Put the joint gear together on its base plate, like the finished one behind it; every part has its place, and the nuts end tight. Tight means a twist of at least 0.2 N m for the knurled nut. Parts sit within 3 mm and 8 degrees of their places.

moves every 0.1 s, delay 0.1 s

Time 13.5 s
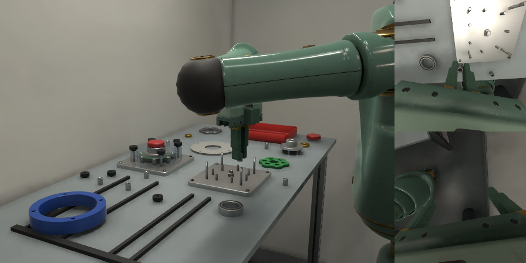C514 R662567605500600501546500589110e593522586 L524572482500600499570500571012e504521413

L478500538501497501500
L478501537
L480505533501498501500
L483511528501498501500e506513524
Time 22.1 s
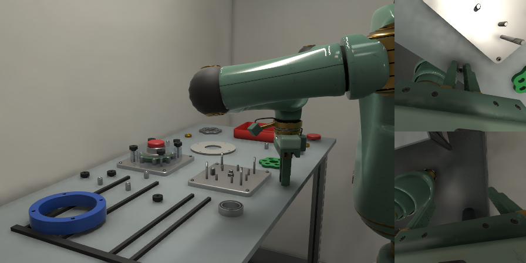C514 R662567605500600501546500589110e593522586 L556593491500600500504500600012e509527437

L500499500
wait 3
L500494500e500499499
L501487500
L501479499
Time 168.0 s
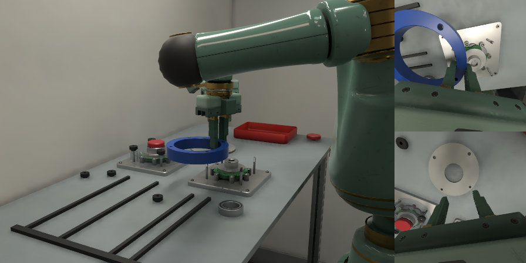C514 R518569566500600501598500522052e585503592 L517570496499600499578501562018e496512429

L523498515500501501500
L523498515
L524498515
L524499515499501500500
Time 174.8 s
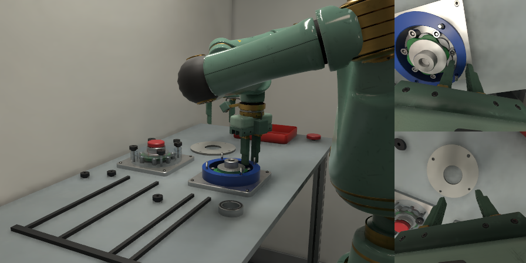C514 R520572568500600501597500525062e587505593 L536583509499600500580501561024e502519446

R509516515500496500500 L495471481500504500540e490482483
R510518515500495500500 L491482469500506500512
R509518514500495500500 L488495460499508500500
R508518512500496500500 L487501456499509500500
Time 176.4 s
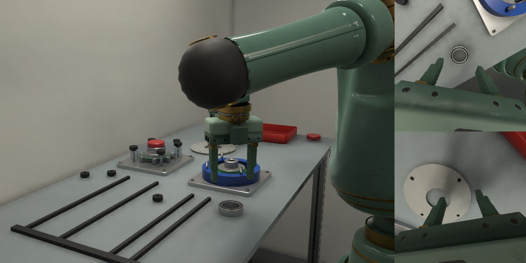C514 R526589578500600501594499534062e592512595 L519578451500600500598500522068e507515381

L501514500
L501506500
L501502500
hold
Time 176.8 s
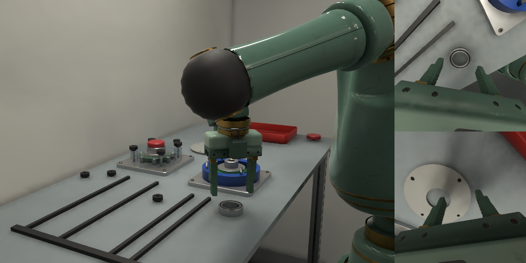C514 R526589578500600501594499534062e592512595 L520583451500600500598500522068e508517381

hold
R500501499
R500503499
R500505500
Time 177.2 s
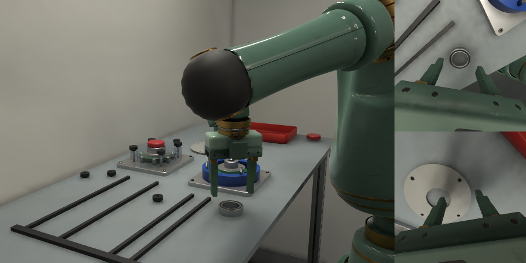C514 R526590578500600501594499534062e592513595 L520584451500600500598500522068e508517381

R500507500 L500499500
R500507499
R501506499
R501504499
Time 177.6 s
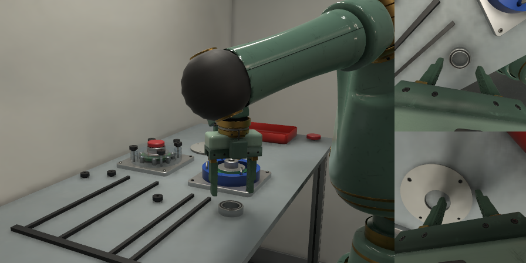C514 R525593578500600501594499534062e591514595 L520583451500600500598500522068e508517381

R500503500
hold
hold
hold
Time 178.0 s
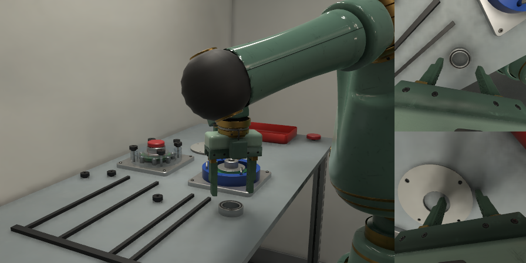C514 R525594578500600501594499534062e591515594 L520583451500600500598500522068e508517381

R501499500500500500460
R501499500500500500460
R500500500500500500460
R500500499500500500490
R500500499500500500490
R500500499500500500490
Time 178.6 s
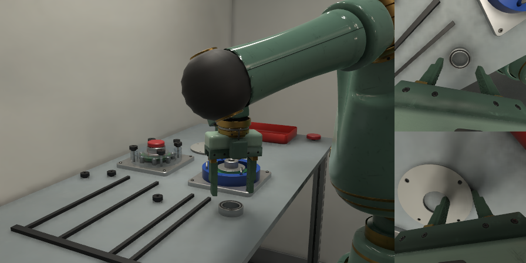C514 R525594578500600501594499534049e591515594 L520583451500600500598500522068e508517381

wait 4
R500499500
R500498500
R500496501
R500494500
R500493500
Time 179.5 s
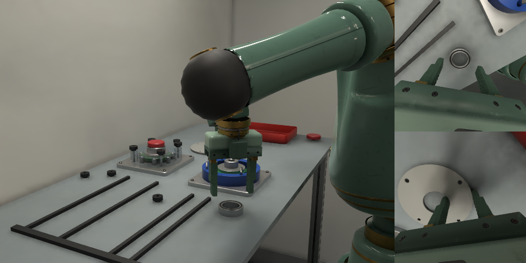C514 R525593578501600501594499534049e591514595 L520584451500600500598500522068e508517381

R500494500
R500494500499500501500
R500494500
R501495500
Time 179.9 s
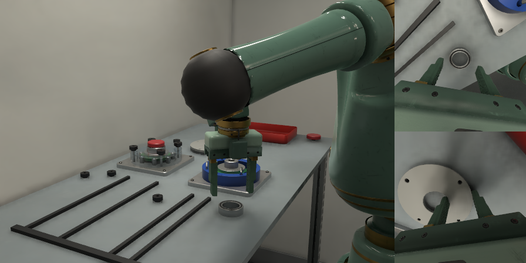C514 R525591578500600501594499534049e591513595 L520583451500600500598500522068e508517381

hold
hold
hold
R500493499
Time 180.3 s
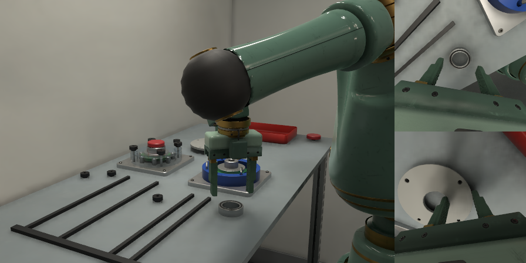C514 R525590578500600501594499534049e592513595 L520583451500600500598500522068e508517381

R500487499500500501500
R500481499
R500476499
R501470498
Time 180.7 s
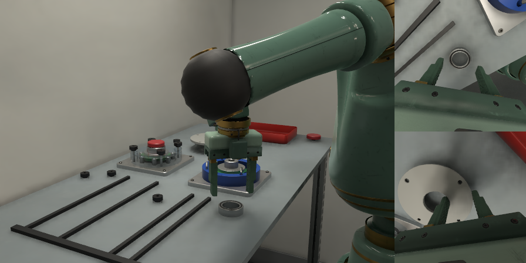C514 R525583577500600501594500535049e592509596 L520583451500600500598500522068e508517381

R502467495
R503474485500503500500
R503483474500506500500
R503492466500507500500
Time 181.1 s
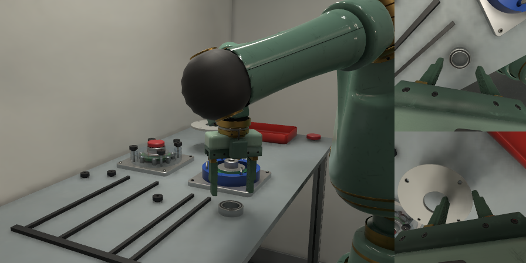C514 R526573571500600501595500530049e592504597 L520583451500600500598500522068e508517381

R503497463499507500500e491506494
R504499462499507500500
R504499463500507501500
R504500463500508501500
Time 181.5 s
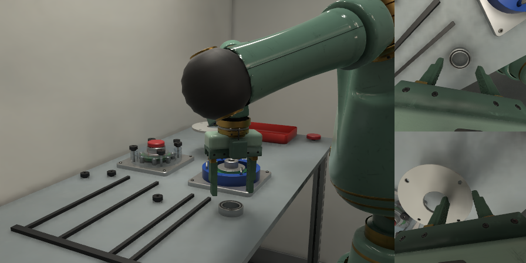C514 R528572556500600501598499520049e588506594 L520583451500600500598500522068e508517381

R504499463499507500500
R505499463499507500500
R504499463500507501500
R504498463500507501500
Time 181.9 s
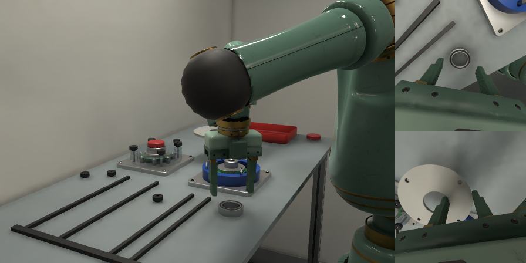C514 R530573540500600501600500508049e581508589 L520583451500600500598500522068e508517381

R504497462499507500500
R505497462499507500500
R506498462500507500500
R506498462500507501500
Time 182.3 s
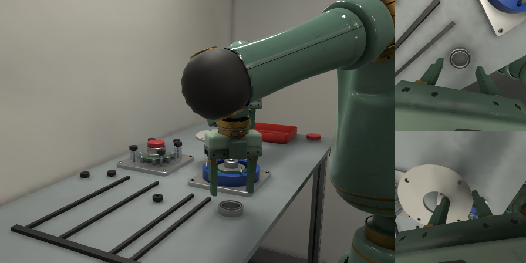C514 R532572524501600501600499497049e574511582 L520583451500600500598500522068e508517381

R505499461500507501500e482511478
R504499462499507501500
R505500463499507500500
R505500466500506500500
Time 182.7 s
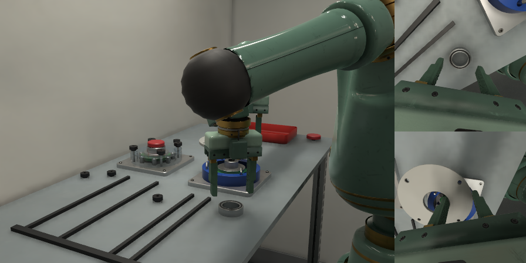C514 R534572508501600500599499486049e566515572 L519584451500600500598500522068e508517381

R504501468500506501500
R502505476500505501500
R502510485
R501511494
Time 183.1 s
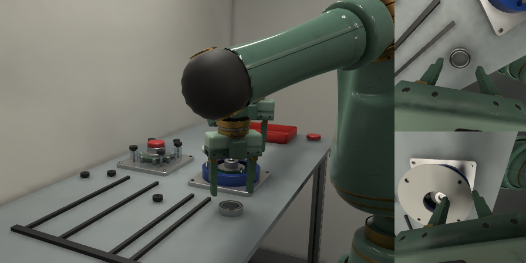C514 R535575497501600501598499480049e562518564 L520584451500600500598500522068e508517381

R500509498
R500505500
hold
hold
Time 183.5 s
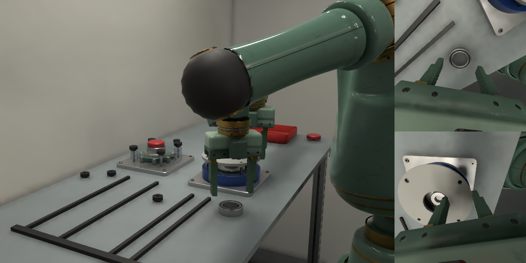C514 R535578497501600501598499480049e562520564 L520584451500600500598500522068e508517381

R501499500500501500500
hold
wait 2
R500500500
hold
